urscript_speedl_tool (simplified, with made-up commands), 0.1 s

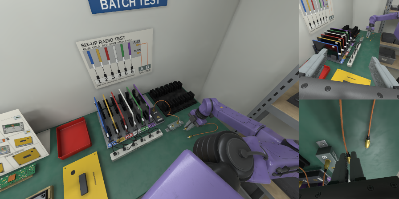R 241 682 396, -38 92 -9, 39 7 -92, 11. L -384 348 21, 62 29 73, 72 18 -67, 94. Base. Head -42 47. Camera 1534, 0 73 68, 100 0 0

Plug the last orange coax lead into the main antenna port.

right: speedl(in_tool([-0.063, -0.050, -0.079, 0.42, -0.14, -0.83]), a=5)
right: rq_move(255)
left: speedl(in_tool([0.000, 0.000, 0.000, 0.00, 0.00, 0.00]), a=5)
left: rq_move(0)
set_base([0.000, 0.000, 0.00])
set_head([0.00, 0.00])
